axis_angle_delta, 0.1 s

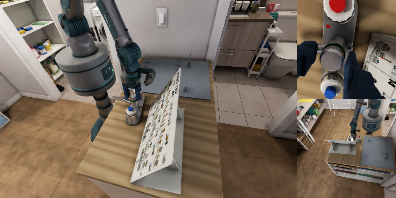R 465 -261 99, 0 0 -100, 100 -7 0, 48. Base. Camera 694 -761 615, -23 68 -70, 97 24 -8

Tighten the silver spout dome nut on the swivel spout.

position: 0.0 0.4 0.0; rotation: 0.00 0.01 1.00 9.6
base: 0.0 0.0 0.0
